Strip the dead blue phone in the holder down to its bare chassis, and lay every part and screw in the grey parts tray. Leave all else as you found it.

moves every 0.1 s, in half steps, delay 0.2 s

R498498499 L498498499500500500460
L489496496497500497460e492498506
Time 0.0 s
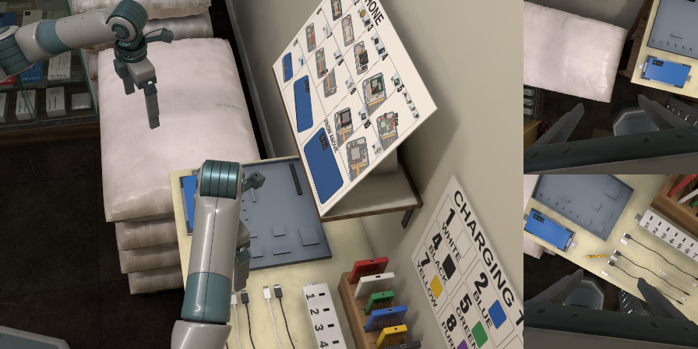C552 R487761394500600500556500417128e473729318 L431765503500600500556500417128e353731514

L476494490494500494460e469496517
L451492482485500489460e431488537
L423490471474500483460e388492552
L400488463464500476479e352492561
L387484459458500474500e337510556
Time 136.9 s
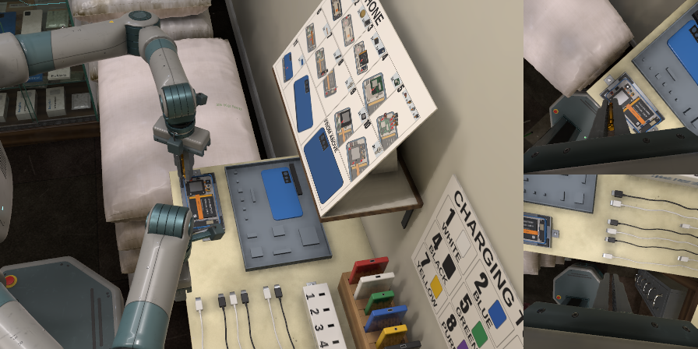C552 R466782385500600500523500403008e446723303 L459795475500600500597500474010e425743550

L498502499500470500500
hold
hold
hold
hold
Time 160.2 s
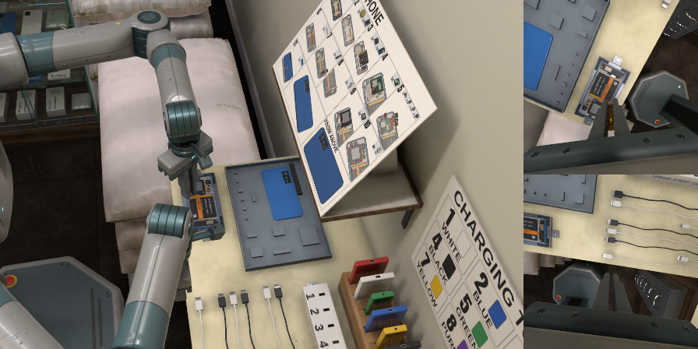C552 R466782385500600500523500403008e446723303 L463793458500600500424500435010e433734538

L506496456500654500500
L505496458501654498500
L506496462501654498500
L505498466499652497500
L505498470500652500500e512490470
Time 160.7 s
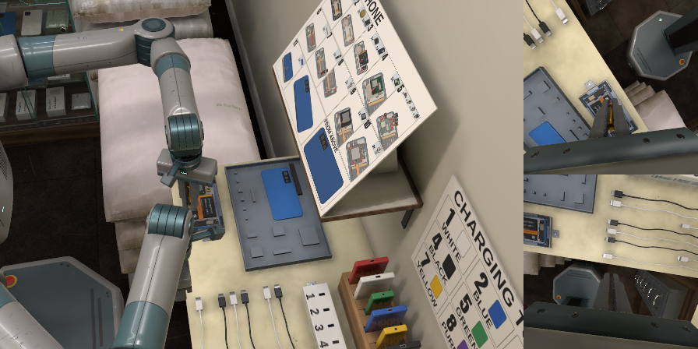C552 R466782385500600500523500403008e446723303 L465793449500600500405500532010e437732530

L504498476500654500500e510488476
L504498482500654500500
L501498490498654499500
L501496496498652499500
L500498500500652500500
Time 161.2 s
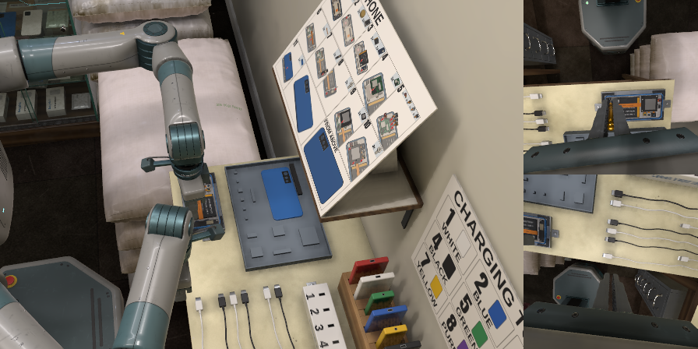C552 R466782385500600500523500403008e446724303 L466794443500600500479500598010e439731524

L497500501500654500500e501494496
L497502501500646500500
L497502501500608500500
hold
L497500501500526500500
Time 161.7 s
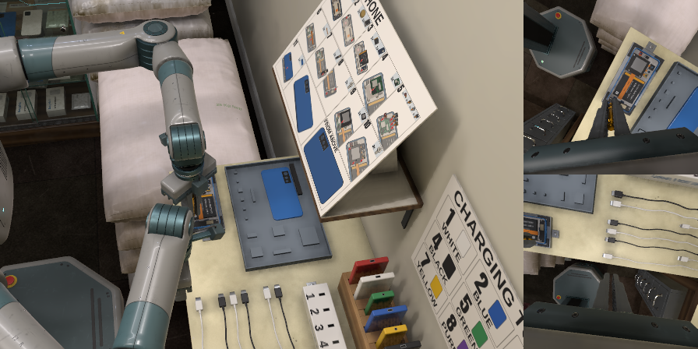C552 R466782385500600500523500403008e446723303 L466794443500600500572500569010e440730524

hold
hold
hold
L497500501500516500500
L497502501500530500500
L497506501500530500500
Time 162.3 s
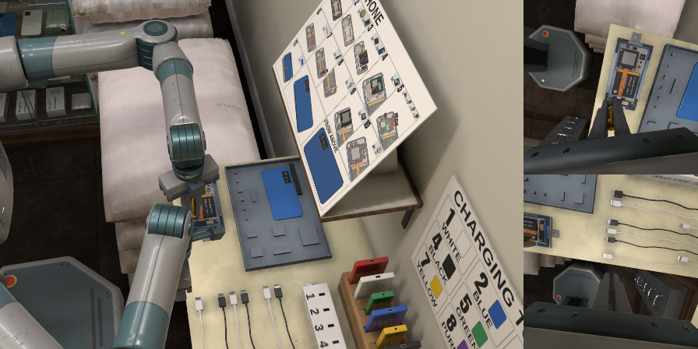C552 R466782385500600500523500403008e446723303 L466794443500600500584500555010e440730524

L497506501500512500500
L497504501500462500500
L497502501500412500500
L497500501501374498500
L497500501501356498500
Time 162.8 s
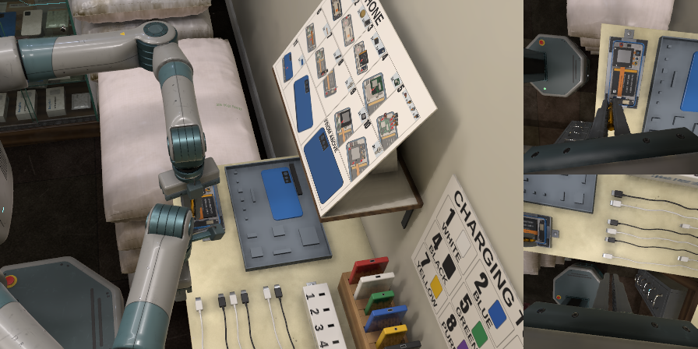C552 R466782385500600500523500403008e446723303 L466795443500600500588500547010e440730524

L497502501501348498500e501504498
L497502501500346500500
L497502501498346499500
L498502499500346500500
L498502499500346500500
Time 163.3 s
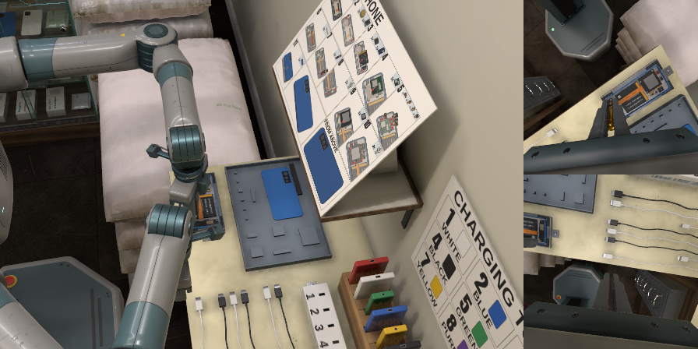C552 R466782385500600500523500403008e446723303 L466795443500600500515500599010e440732523

L498500499500346500500
L497500501500346500500
L499500502500346500500e501506498
L499500502500346500500
L499502502500346500500
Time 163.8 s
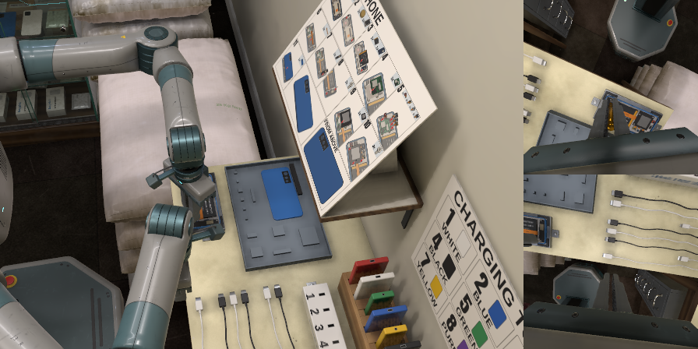C552 R466782385500600500523500403008e446723303 L466795443500600500429500571010e440734523

L499502502500346500500
L499502502500346500500
L499502502500346500500
L499502502500346500500
L499502502501346498500
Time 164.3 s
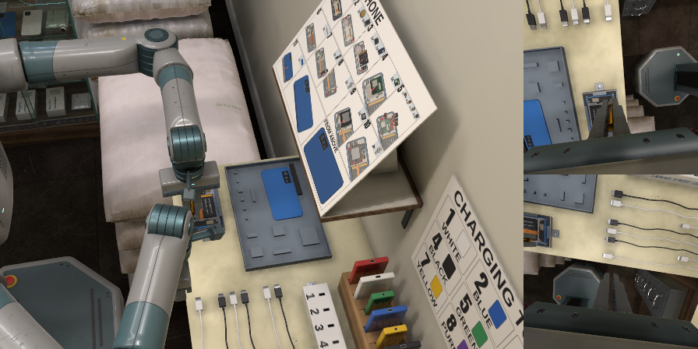C552 R466782385500600500523500403008e446724303 L467795443500600500407500464010e440735523

L499502502501346498500
L499502502501346498500e498512499
L497502501498346499500
L497502501498346499500
L497502501498346499500
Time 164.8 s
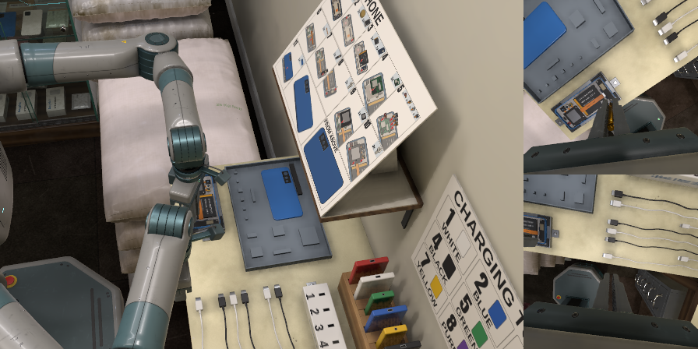C552 R466782385500600500523500403008e446724303 L467795443500600500484500401010e439738523

L497502501500346500500
L497502501500346500500e499516496
L497502501500346500500
L497502501498354499500
L497502501498392499500
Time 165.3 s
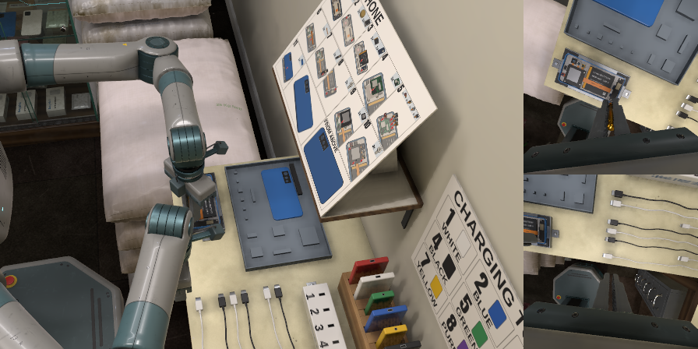C552 R466782385500600500523500403008e446723303 L467795443500600500577500436010e439741522

hold
L497502501501472498500
hold
hold
L500502500500500500500
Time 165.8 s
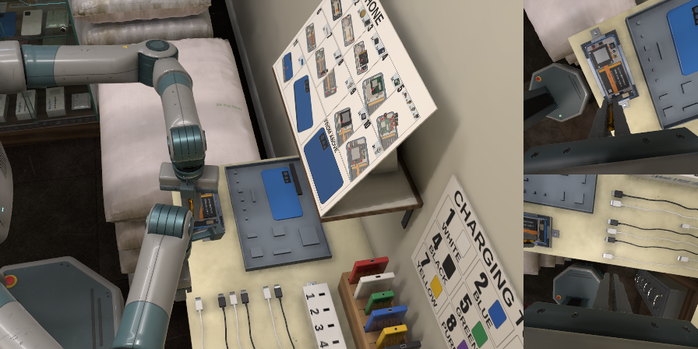C552 R466782385500600500523500403008e446723303 L466795443500600500600500498010e439743522

hold
hold
L499498502
L497496501498510499500
L497494501498548499500
